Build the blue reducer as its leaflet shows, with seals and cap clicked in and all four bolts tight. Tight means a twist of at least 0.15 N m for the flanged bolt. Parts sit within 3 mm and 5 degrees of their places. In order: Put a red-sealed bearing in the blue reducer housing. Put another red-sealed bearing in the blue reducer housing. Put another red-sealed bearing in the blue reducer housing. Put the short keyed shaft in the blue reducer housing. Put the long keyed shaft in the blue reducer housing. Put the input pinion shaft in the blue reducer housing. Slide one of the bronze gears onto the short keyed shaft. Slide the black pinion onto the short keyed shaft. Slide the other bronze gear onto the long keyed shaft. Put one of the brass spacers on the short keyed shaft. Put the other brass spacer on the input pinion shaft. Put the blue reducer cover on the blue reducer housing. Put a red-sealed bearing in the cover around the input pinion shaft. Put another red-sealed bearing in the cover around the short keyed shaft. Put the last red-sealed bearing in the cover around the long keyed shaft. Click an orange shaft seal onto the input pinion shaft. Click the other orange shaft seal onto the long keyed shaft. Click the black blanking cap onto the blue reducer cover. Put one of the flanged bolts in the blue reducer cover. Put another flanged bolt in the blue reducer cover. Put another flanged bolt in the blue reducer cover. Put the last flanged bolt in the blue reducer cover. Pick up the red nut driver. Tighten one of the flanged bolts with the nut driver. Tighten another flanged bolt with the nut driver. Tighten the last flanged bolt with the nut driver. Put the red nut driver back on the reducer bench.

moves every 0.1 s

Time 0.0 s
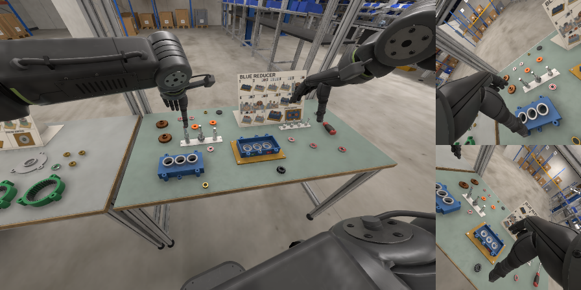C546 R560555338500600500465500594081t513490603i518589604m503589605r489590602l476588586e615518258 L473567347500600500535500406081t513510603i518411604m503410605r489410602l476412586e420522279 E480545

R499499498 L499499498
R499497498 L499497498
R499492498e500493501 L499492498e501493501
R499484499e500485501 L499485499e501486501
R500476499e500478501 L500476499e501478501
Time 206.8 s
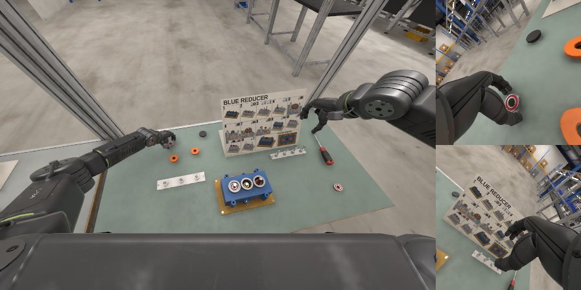C556 R576589330500600500482500598049t512508604i520569606m505570605r492533556l482533550e629555252 L434672368500600500469500405048t513491605i520430605m505430605r492466555l482467550e402593284 E500556

R500479445
R499486452 Lm500499500
R499491464
R499495477
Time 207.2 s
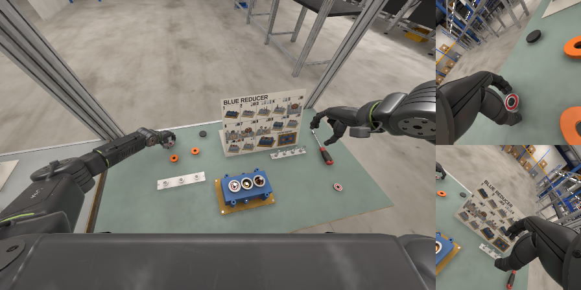C556 R576585316500600501482499598049t512508604i520569606m505570605r492533556l482533550e630548238 L434672368500600501469501405048t512491605i520430605m506429605r492466555l482467550e403593285 E500556

R499497488 Lt501500500
hold
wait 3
Lm499500500
R500501502
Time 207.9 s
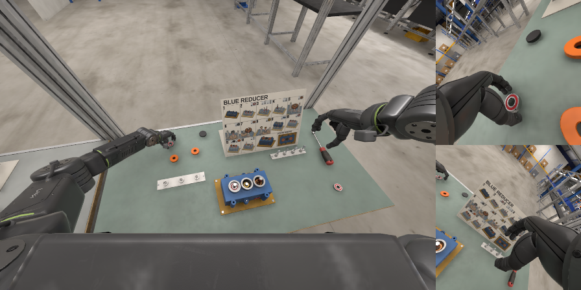C556 R576584314500600500482500598049t512508604i520569606m505570605r492533556l482533550e630546235 L434672368500600500469500405049t512491605i520430605m505430605r492466555l482467550e403593285 E500556

R501504514
R502512534501500501500 Lm500501500
R501522554
R500531564 Lt502500499
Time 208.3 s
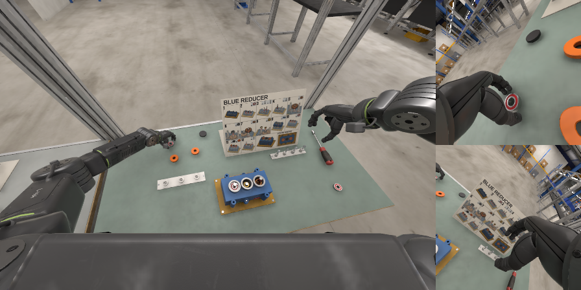C556 R576587323499600500482500598049t512508604i520569606m505570605r492533556l482533550e630550243 L434672368500600500469500405048t512491605i520430605m505430605r492466555l482467550e403593285 E500556

R497533557500500499500
R496526539 Lt502500500m501500501
R497515519 Lt500500501
R498506506 Lt499500501i499499500
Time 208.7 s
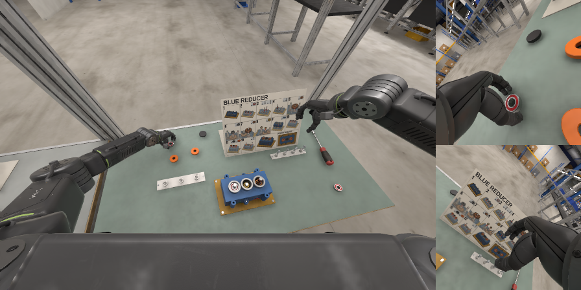C556 R576596337500600499482501598049t512508604i520569606m505570605r492533556l482533550e628558256 L434672368500600500469500405047t514491604i520431605m505432605r492466555l482467550e402593284 E500556

hold
Lt498501500m500498500
hold
hold
hold
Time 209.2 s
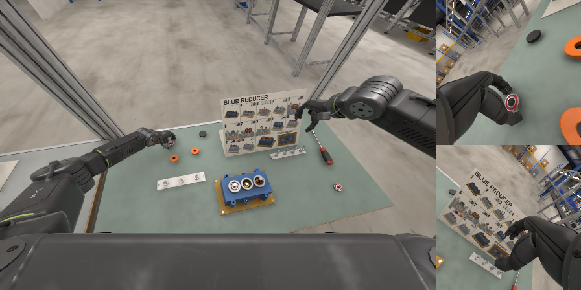C556 R576597338500600500482500598049t512508604i520569606m505570605r492533556l482533550e628559257 L434672368500600500469500405048t513491605i519430605m505431605r492466555l482467550e403593284 E500556

hold
R498498499
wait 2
Lt498502499
hold
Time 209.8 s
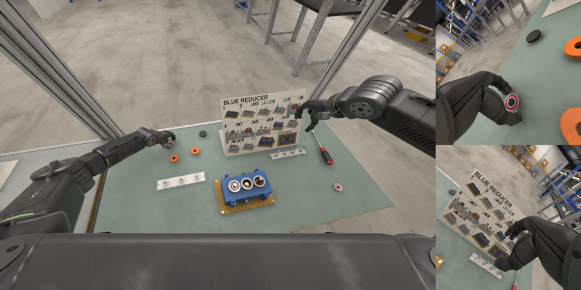C556 R575597338500600500482500598049t512508604i520569606m505570605r492533556l482533550e628559257 L434672368500600500469500405048t512491604i519430605m505431605r492466555l482467550e403593284 E500556

Lt499501500
hold
L500505498t501499501m500498501
L500509498
L500507498
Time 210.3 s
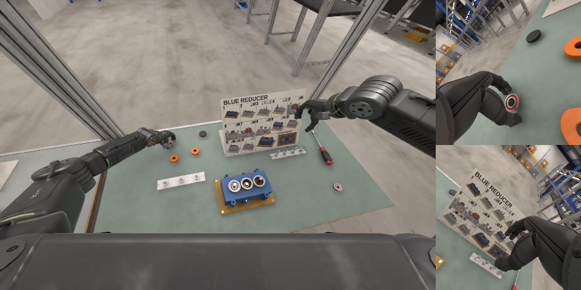C556 R575597338500600500482500598049t512508604i520569606m505570605r492533556l482533550e627559258 L434672369500600501469501405049t511492604i519430605m505431605r492466555l482467550e403593285 E500556

L499503498t502498500
R499500501 L499501498
Lt503499500
hold
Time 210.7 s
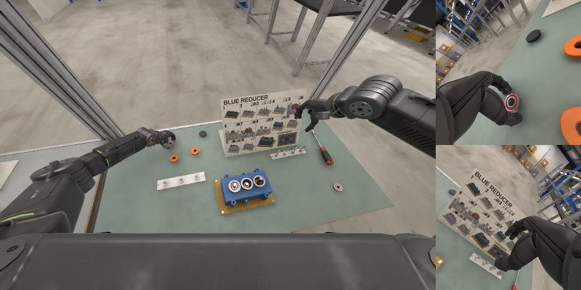C556 R576597338500600500482500598049t512508604i520569606m505570605r492533556l482533550e628559257 L434672368500600500469500405048t512491604i519430605m505430605r492466555l482467550e403593284 E500556

hold
R509507494 L500500498t502499500
R517514490 L500499499
R517514491
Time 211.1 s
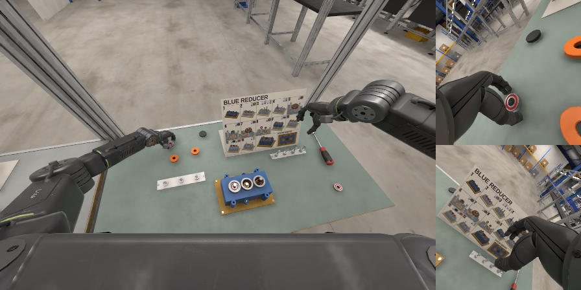C556 R579599337500600500482500598049t512508604i520569606m505570605r492533556l482533550e628558254 L434672368500600500469500405048t514490604i519430605m505430605r492466555l482467550e402593284 E500556

Re501503490 Lt499500500
R503503497e500511496
Re499516499
Re498519500 Lm501500500
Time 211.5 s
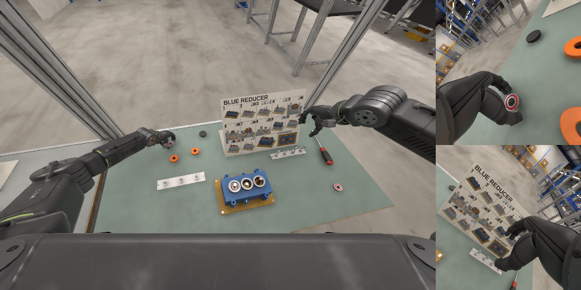C556 R580601336500600500482500598049t512508604i520569606m505570605r492533556l482533550e629560252 L434672368500600500469500405048t513490604i519430605m505429606r492466555l482467550e402593284 E500556

Re497521501 Lm501500500
Re496526501 Lm500501500
Re493533502 Lm499500500
Re490541503
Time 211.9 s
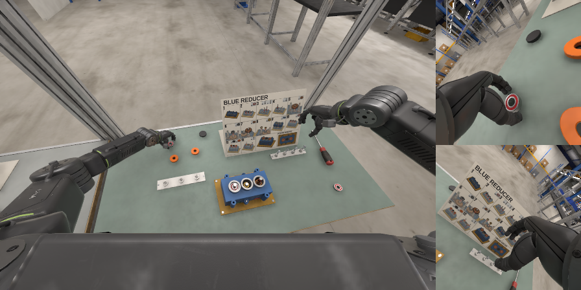C556 R580601336500600500482500598049t512508604i520569606m505570605r492533556l482533550e628567252 L434672368500600500469500405048t513490604i519430605m505430606r492466555l482467550e402593284 E500556

R505504496e491536497 Lt499496500i501504500m500504500
R520516489e501508480 Lt499490500i501510500m500510499
R534528482500500500500e507493463 Lt500488500i500512500m500513500
R544536477e504501454 Lt500499500i500501500m500501500
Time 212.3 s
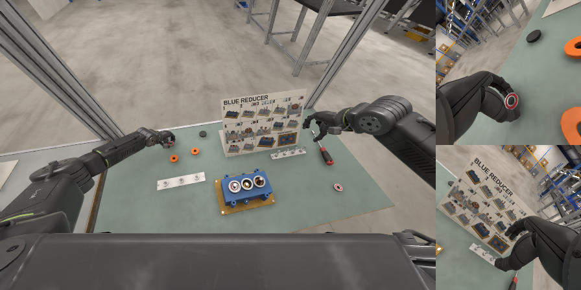C556 R587606333500600500482500598049t512508604i520569606m505570605r492533556l482533550e627572246 L434672368500600500469500405031t512483605i520439605m505439606r492466555l482467550e403593284 E500556

R548540474500499500500 Lt501494499i499501500m500501499r500500499l501500499
R551543473 Lt501490498i499504499m500503498r500500497l501500498
R553544472 Lt501488498i499507499m500506499
R553544472 Lm500506499l500500498
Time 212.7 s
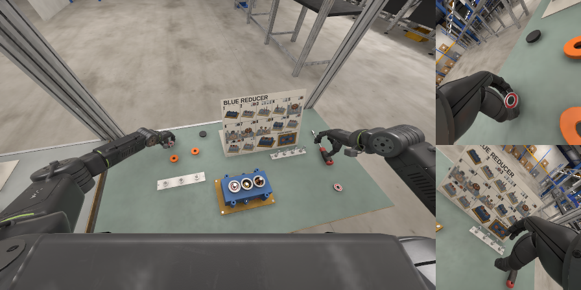C556 R603620325499600500481499598049t512508604i520569606m505570605r492533556l482533550e624581231 L434672368500600500469500405029t513481604i520439605m505439605r492466553l482467548e403593284 E500556

R552544472 Lt501489498i500507499r500500498l500500498
R551544472 Lr500500498
R551544473500499499500 L499499499r500500498l501500498
R551544473 L500496499
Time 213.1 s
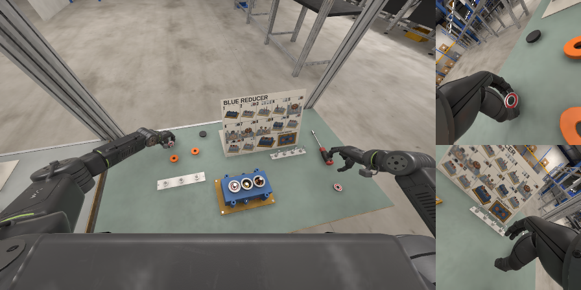C556 R620635317499600500480500598049t512508604i520569606m505570605r492533556l482533550e620587221 L434672368500600500469500405029t513481604i520439605m505439605r492466551l483467546e403593284 E500556

R551544474 L500492499r500500498l500500498
R549545474 L500485499
R546546476 L499480499
R537546480 L499478499r500499498l500499499e490488500
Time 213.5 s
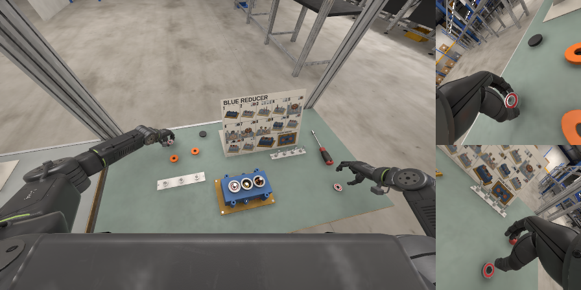C556 R637650309499600500480499598049t512508604i520569606m505570605r492533556l482533550e617591218 L434667368500600500469500405029t513481604i520439605m505439605r492466549l482467544e401592284 E500556

R528542485 L499480499
R516534491500499499500 L499486499
R507524495
R502514498
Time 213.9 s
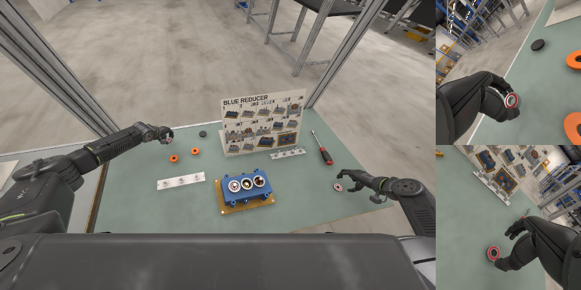C556 R642661306499600500479500598049t512508604i520569606m505570605r492533556l482533550e615596221 L434663368500600500469500405029t513481604i520439605m505439605r492466548l482466544e398589283 E500556

hold
R499502499
hold
hold
hold
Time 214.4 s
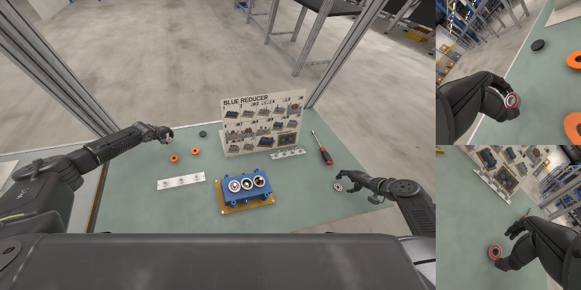C556 R642662306500600500479500598049t512508604i520569606m505570605r492533556l482533550e614596222 L434663368500600500469500405029t513481604i520439605m505439605r492466548l482466544e398589283 E500556

L510496492500502500500
L522493484500503500500
L537489473500505500500
L547486466500507500500
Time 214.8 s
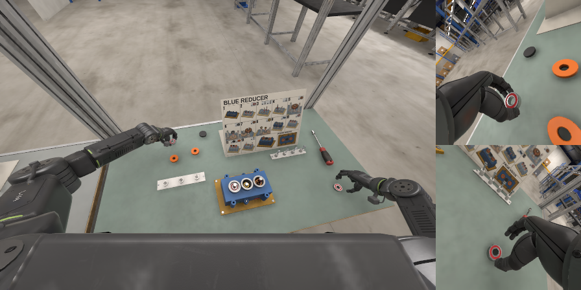C556 R642662306500600500479500598049t512508604i520569606m505570605r492533556l482533550e614596222 L442661362500600500465500406029t513481604i520439605m505439605r492466548l482466544e397589282 E500556

L553483462500508500500i499506499r500499499l500499499
L556482460500509499500
L557482459499509499500
L557482459499509499500e506506502
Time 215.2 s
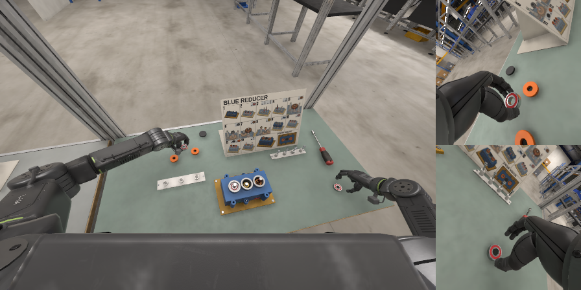C556 R642662306500600500479500598049t512508604i520569606m505570605r492533556l482533550e614597222 L460655350500600500456500410029t513481604i520439605m505439605r492465547l482465543e396591279 E500556

L557483459499509500500e509507505
L557483460500509500500
L557483459500509500500
L557482460499509499500
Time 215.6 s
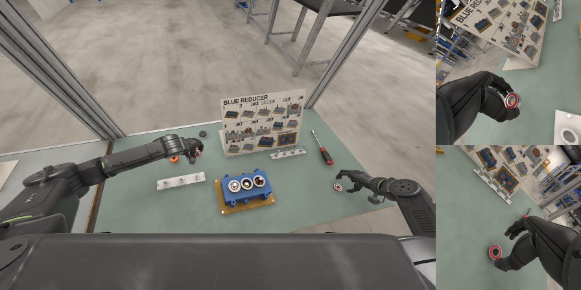C556 R642662306500600500479500598049t512508604i520569606m505570605r492533556l482533550e614596222 L478650337499600500448500415029t513481604i520439605m505439605r492465547l482465543e400594281 E500556

L557482459499509499500
L557482459499509500500
L556482459500509500500e532513515
L556482460500509500500e536512516
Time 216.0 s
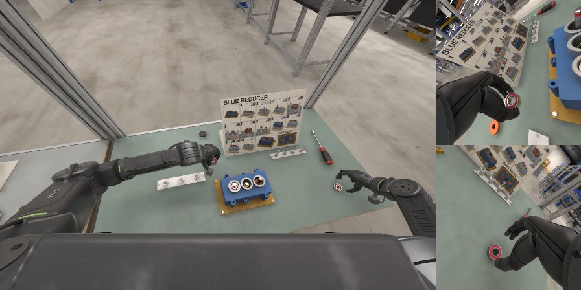C556 R642662306500600500479500598049t512508604i520569606m505570605r492533556l482533550e614596222 L497644324500600500439500421029t513481604i520439605m505439605r492465547l482465543e409599285 E500556

L556482460500509499500e540512516
L557482460500509499500
L557483459500509499500
L555485460500509500500e550501521
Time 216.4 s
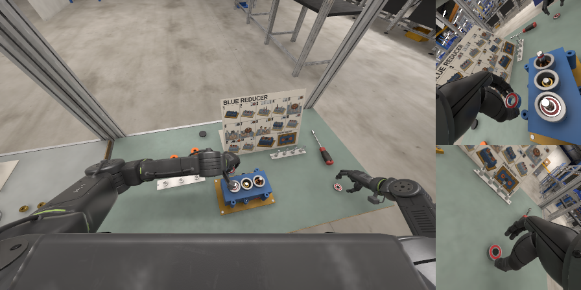C556 R642662306500600500479500598049t512508604i520569606m505570605r492533556l482533550e614596222 L516639312500600500432500427029t513481604i520439605m505439605r492465547l482465543e422603290 E500556

L550492463499508500500e547490525
L542500469500507500500e541483526
L528508479500505500500e528486518
L515511487500504500500e516491511
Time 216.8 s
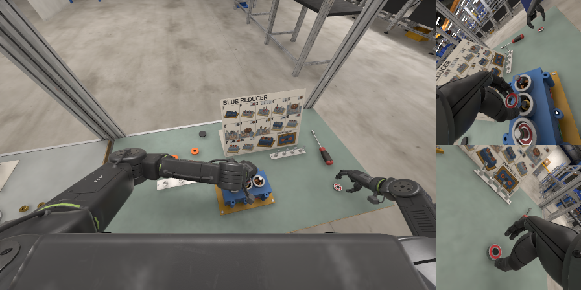C556 R642662306500600500479500598049t512508604i520569606m505570605r492533556l482533550e614596222 L529639302500600500426500432029t513481604i520439605m505440605r492465547l482465543e436600297 E500556

L505509494e507495505
L501505497e502498502
Le501499501
L500501499
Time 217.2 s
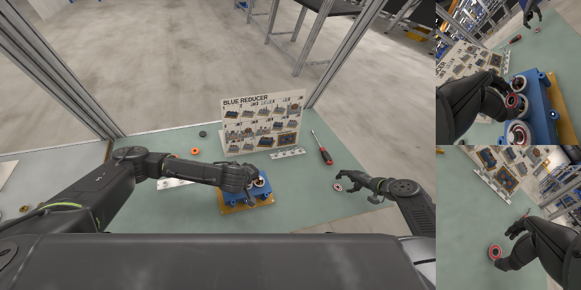C556 R642662306500600500479500598049t512508604i520569606m505570605r492533556l482533550e614596222 L530641301500600500425500433029t513481604i520439605m505440605r492465547l482465543e438599298 E500556

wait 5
L498499499
hold
hold
hold
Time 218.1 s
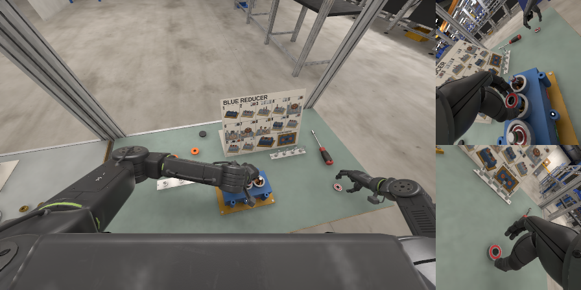C556 R642662306500600500479500598049t512508604i520569606m505570605r492533556l482533550e614596222 L530641301500600500425500433029t513481604i520439605m505440605r492465547l482465543e437599298 E500556

L497503498499500499500
L495507497
L495508497
hold
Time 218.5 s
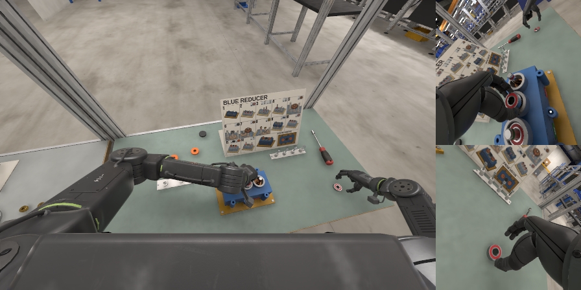C556 R642662306500600500479500598049t512508604i520569606m505570605r492533556l482533550e614596222 L529643301500600499425500433029t513481604i520439605m505440605r492465547l482465543e436599297 E500556

L498502499
L499501499
hold
hold
hold
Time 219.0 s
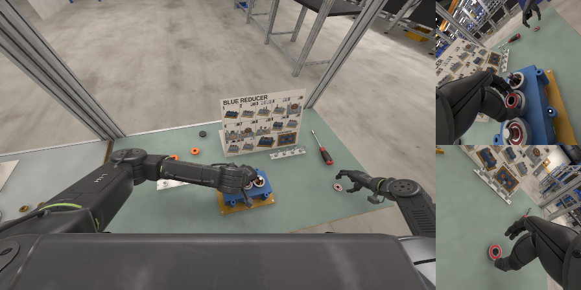C556 R642662306500600500479500598049t512508604i520569606m505570605r492533556l482533550e614596222 L529644301500600499425500433029t513481604i520439605m505440605r492465547l482465543e436600297 E500556

hold
L500499499
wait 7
L500500499
L500501499
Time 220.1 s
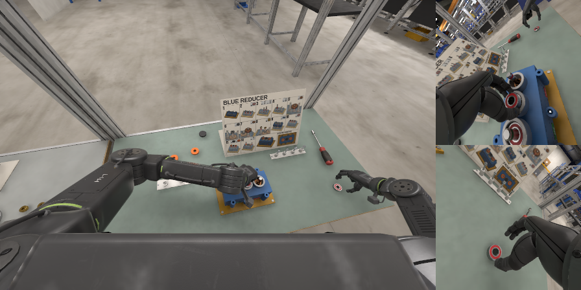C556 R642662306500600500479500598049t512508604i520569606m505570605r492533556l482533550e614596222 L530644301500600499425500433029t513481604i520439605m505440605r492465547l482465543e436600297 E500556

L499502499
hold
hold
L499500499
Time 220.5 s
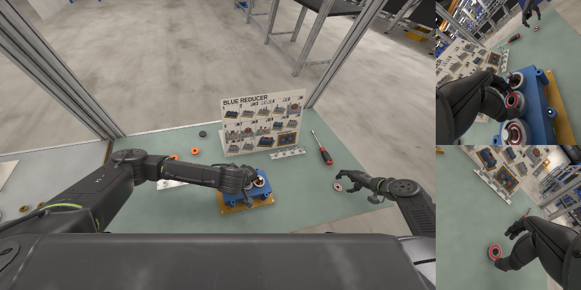C556 R642662306500600500479500598049t512508604i520569606m505570605r492533556l482533550e614596222 L530644301501600499425500433029t513481604i520439605m505440605r492465547l482465543e436600297 E500556

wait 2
Lt500494499i499503500m500502500
Lt500499500i500499500m500500501
Lt500501500m500499500
Lt500501500i500498500m500498500
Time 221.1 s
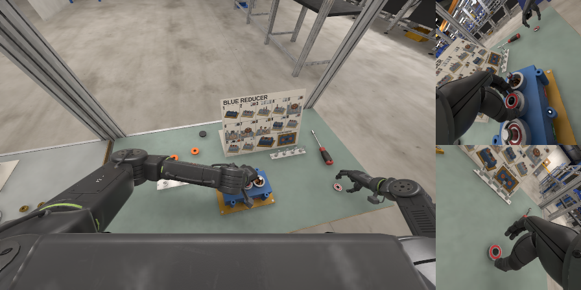C556 R642662306500600500479500598049t512508604i520569606m505570605r492533556l482533550e614596222 L530644301501600499425500433032t513483605i520438605m505439605r492465547l482465543e436600297 E500556

Lt500502500i500498500m500497500
Lt500502500i500497500m500496500
Lt500503500i500495500m500495500
Li500497500
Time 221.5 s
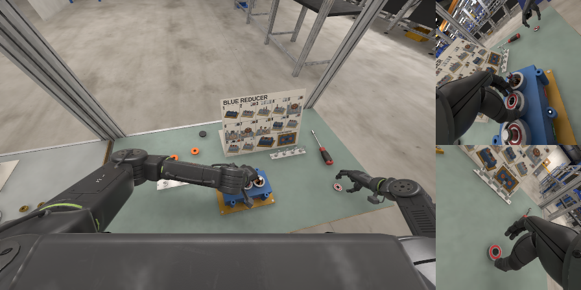C556 R642662306500600500479500598049t512508604i520569606m505570605r492533556l482533550e614596222 L530645301500600499425500433038t512485605i520434605m505435605r492465547l482465543e436600297 E500556

Li500499500m500496500
hold
L499499499m500499500
Lm500502500
hold
Lt500501500r500502502l500501501
Lr500501505l500502504
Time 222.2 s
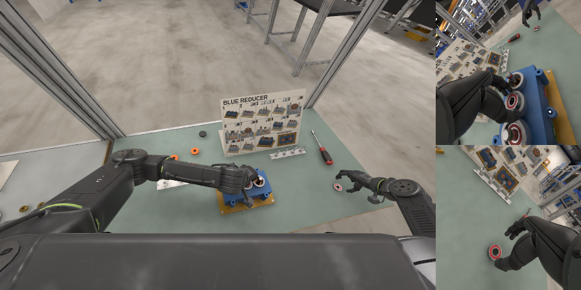C556 R642662306500600500479500598049t512508604i520569606m505570605r492533556l482533550e614596222 L530644301500600499425500433040t512486605i520434605m505434605r492465547l482465543e436600297 E500556

Ll500501503
Lr500500503l501502503
Lr500499503l501501504
L499497499
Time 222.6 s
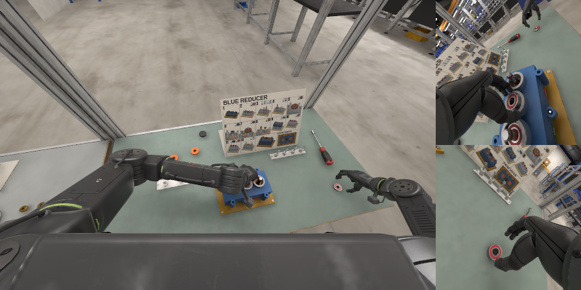C556 R642662306500600500479500598049t512508604i520569606m505570605r492533556l482533550e614596222 L530644301500600499425500433040t512487605i520434605m505434605r492466552l482468548e436600297 E500556

L499486499r500500502
L499473499e503482514
L499463499r500501501e504468523
L499461499500501500500e505464524
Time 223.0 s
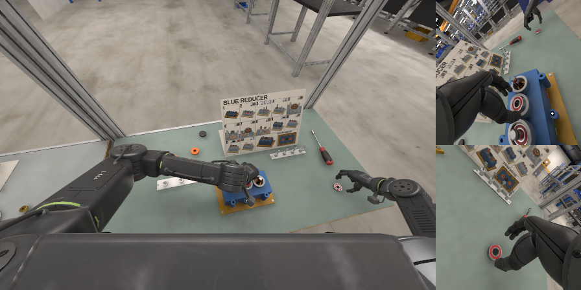C556 R642662306500600500479500598049t512508604i520569606m505570605r492533556l482533550e614596222 L530638301501600499425500433040t512487605i520434605m505434605r492466555l482468550e437596300 E500556

L499471499500504500500e501472518
L499484499500509500500
L498494499500515500500
L498498499500520500500
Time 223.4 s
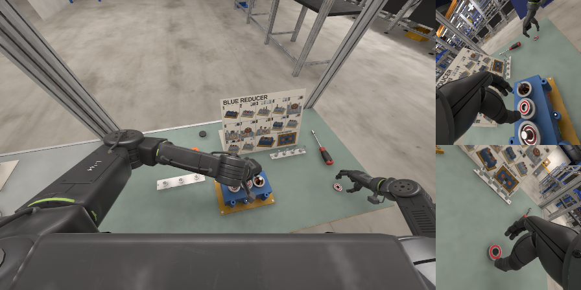C556 R642662306500600500479500598049t512508604i520569606m505570605r492533556l482533550e614596222 L530631301501600499420500440040t512487605i520434605m505434605r492466555l482468550e436588305 E500556

L498499499500522500500
L499499499500524499500
L499499500500524499500
L499499500500524499500
